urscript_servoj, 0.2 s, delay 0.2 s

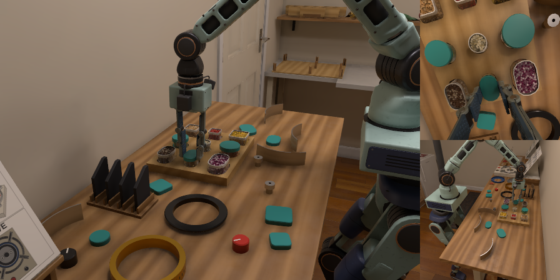R joints -36 40 -20 94 17 48 98, 523 195 69, 1 0 -100, -100 -2 -1, 37. Torso joints 406. Base. Camera 149 1008 496, 33 -85 -41, -93 -37 0
servoj([-0.6296, 0.7018, -0.3513, 1.6464, 0.3031, 0.8419, 1.7026])
rq_move(187)
set_torso([0.406])
set_base([0.000, 0.000, 0.0000])

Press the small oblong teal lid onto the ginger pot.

servoj([-0.6323, 0.6909, -0.3552, 1.6444, 0.2985, 0.8553, 1.7059])
rq_move(254)
